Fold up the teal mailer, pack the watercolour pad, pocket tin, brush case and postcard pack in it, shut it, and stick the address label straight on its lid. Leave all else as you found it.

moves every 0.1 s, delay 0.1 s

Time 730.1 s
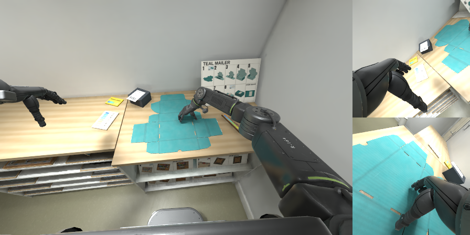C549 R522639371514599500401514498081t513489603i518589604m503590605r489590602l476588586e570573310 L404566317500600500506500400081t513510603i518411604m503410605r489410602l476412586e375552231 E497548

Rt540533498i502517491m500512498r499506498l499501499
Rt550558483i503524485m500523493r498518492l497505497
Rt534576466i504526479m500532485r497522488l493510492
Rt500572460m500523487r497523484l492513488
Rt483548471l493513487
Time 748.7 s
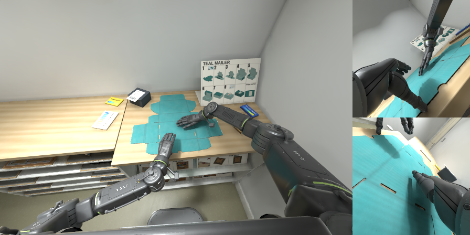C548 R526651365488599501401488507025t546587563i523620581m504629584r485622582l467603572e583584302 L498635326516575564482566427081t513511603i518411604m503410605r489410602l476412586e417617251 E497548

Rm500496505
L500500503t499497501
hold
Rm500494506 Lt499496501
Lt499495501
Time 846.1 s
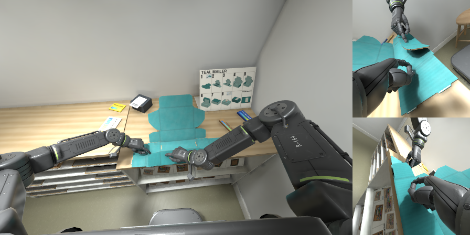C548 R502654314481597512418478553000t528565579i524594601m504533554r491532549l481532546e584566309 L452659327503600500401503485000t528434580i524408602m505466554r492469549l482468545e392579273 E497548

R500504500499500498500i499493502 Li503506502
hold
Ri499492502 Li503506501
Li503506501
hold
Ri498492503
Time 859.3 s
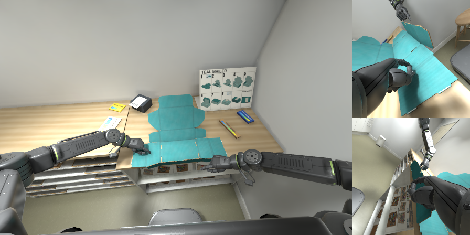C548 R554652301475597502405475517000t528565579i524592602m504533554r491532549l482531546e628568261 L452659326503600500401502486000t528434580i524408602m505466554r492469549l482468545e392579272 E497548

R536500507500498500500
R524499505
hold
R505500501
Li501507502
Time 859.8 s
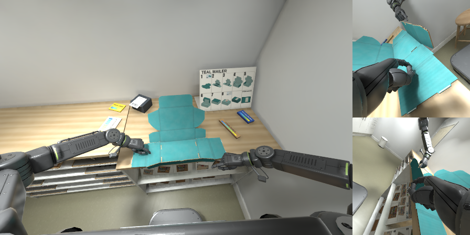C548 R562652303474597501405475516000t528565579i524592602m504533554r491532549l482531546e629566258 L452659326503600500401503486000t528434580i524408602m505466554r492469549l482468545e392579272 E497548

hold
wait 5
R506497501501499499500
R514493503501499498500
R525488504501498496500
R533484506501497495500
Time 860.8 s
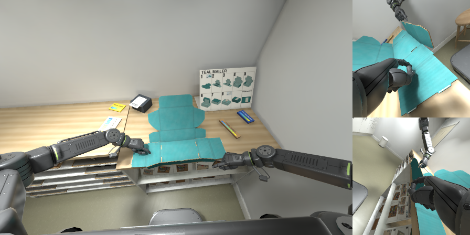C548 R566650304476597502404476515000t528565579i524592602m504533554r491532549l482531546e630564257 L452659326503600500401503486000t528434580i524408602m505466554r492469549l482468545e392579272 E497548

R536483508501496494500 Li500507503
R533485513500495493500
R520491524500494492500
R506498535500494491500e492507527 Li500506502
R496503544500494490500 Li500507502
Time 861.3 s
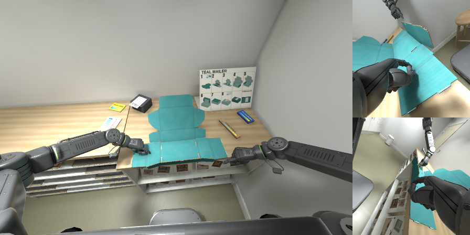C548 R577645311485599501401485508000t528565579i524592602m504533554r491532549l482531546e630562258 L452659327502600500401502486000t528434580i524408603m505466554r492469549l482468545e392579273 E497548

R492506548500494490500
R490507548500493489500
R489508546500494490500 Li500506502
R483514541500495492500
R478521534 Li500506501
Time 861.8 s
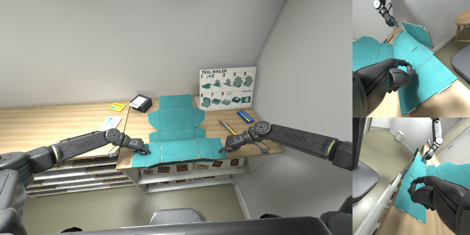C548 R574648328497600500400497500000t528565579i524592602m504533554r491532549l482531546e622568274 L452659326503600500401503486000t528434580i524408602m505466554r492469549l482468545e392579272 E497548

R476526526
R477526520
R484521512
R491515506 Li500507502
R497511501e494504505
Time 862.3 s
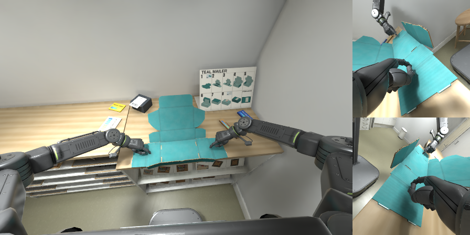C548 R566658337500600499400500498000t528565579i524592602m504533554r491532549l482531546e613575283 L452659326503600500401503486000t528434580i524407601m505466554r492469549l482468545e392579272 E497548

R499509499 Li500508503
R500507498
R500508498
hold
Li501507503
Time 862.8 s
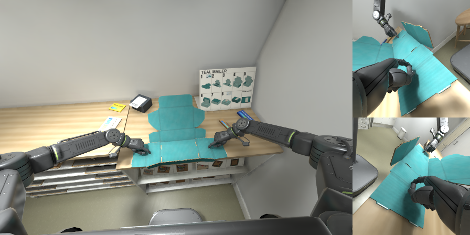C548 R566659338498600500400498498000t528565579i524594601m504533554r491532549l482531546e613576285 L452659326502600500401502486000t528434580i524408602m505466554r492469549l482468545e392579273 E497548

Ri501498501
hold
Ri501497502
Li501506502
Ri500497502 L499502498
L497494498i501505502
Ri500498501 L494483498499500503500
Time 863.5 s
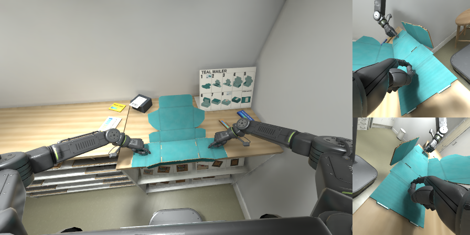C548 R566659338497600500400497498000t528565579i524594602m504533554r491532549l482531546e613576284 L452659326502600500401502486000t528434580i524408602m505466554r492469549l482468545e392579272 E497548

L491472500498499501500i501505501e491481497
Ri500497501 L492470502496497498500i500499499
L494476505492493495500i499496498
Ri500497501 L496485507488491492500i499495498
Ri500496501 L498490508486489491500
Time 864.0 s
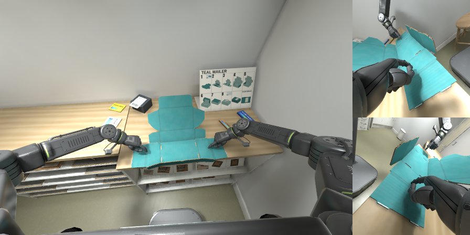C548 R566660338498600500400498498000t528565579i524595601m504533554r491532549l482531546e612576284 L449650327505600493402504480000t528434580i524410602m505466554r492469549l482468545e389575271 E497548

L499493508485489490500
Ri500494502 L498493508486489490500i500499500
L498494507486488490500
Ri499493502 L498494507486488490500
L498494507485488490500
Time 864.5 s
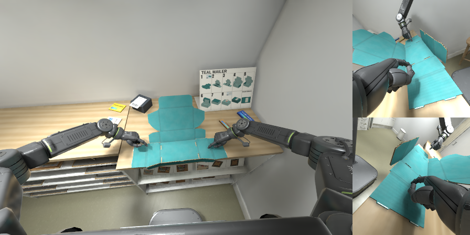C548 R566660338498600500400498498000t528565579i525594601m504533554r491532549l482531546e613576284 L449647329522594475408511463000t528434580i524408602m505466554r492469549l482468545e392577273 E497548

Ri499493503 L498493508485488490500
Ri499493503 L498493507485489490500
L499493507486489490500
Ri499492503 L499493507486489490500
L498494507486488490500
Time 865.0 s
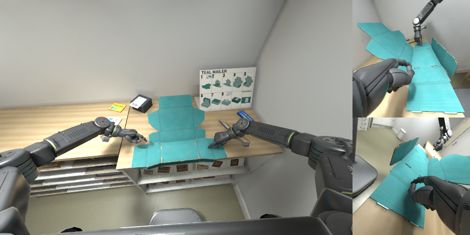C548 R566660338497600500400497498000t528565579i524594601m504533554r491532549l482531546e613576284 L449644332538585462416514448000t528434580i524408602m505466554r492469549l482468545e394580274 E497548

L498494506486488490500
Ri499491503 L498495506485488490500
L498494506485488490500
L498495506485488490500e506514499
Ri499491503 L499495506486489490500
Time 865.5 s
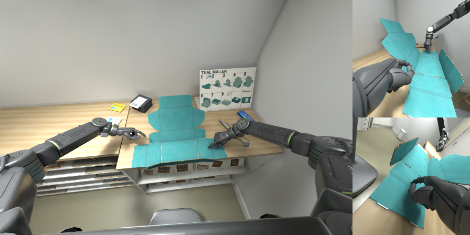C548 R566660338497600500400497498000t528565579i524593602m504533554r491532549l482531546e613576284 L449641334557568454429512431000t528434580i524408602m505466554r492469549l482468545e396583275 E497548

L499495506486489490500
Ri499490503 L498495506486488490500e507514497
L499495506485488490500
L499495506485488490500
L499495506485489490500e505513496
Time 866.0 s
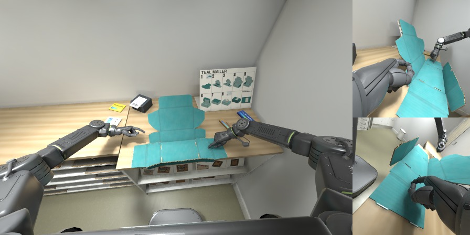C548 R566660338497600500400497498000t528565579i524593602m504533554r491532549l482531546e613576284 L449639337572551452441507419000t528434580i524408602m505466554r492469549l482468545e398588274 E497548

L499494506486488490500
Ri499490503 L499495505486488490500e504515492
L499494505486488490500
L499495504486489490500e505514490
L499495504485489489500
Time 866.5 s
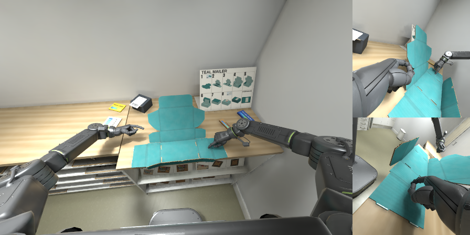C548 R566659338497600500400497498000t528565579i524593602m504533554r491532549l482531546e613576284 L449636339585531457455497411000t528434580i524408602m505466554r492469549l482468545e400593271 E497548

L499495504485488489500e503514488
L499494504485488490500e502513487
Ri499489503 L499495504486488490500
L499494504486488490500e502513486
L499495504485488490500
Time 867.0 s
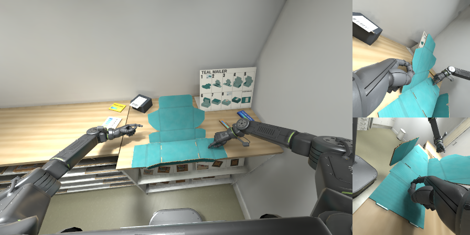C548 R566659338497600500400497498000t528565579i524593602m504533554r491532549l482531546e613576284 L448633342595508469470482406000t528434580i524408602m505466554r492469549l482468545e400598265 E497548

L500495505485489490500e503513486
Ri498489504 L500495506485489490500
L505499512485489492500e509512495
L513504522484491495500
R501507499 L524508526486494498500
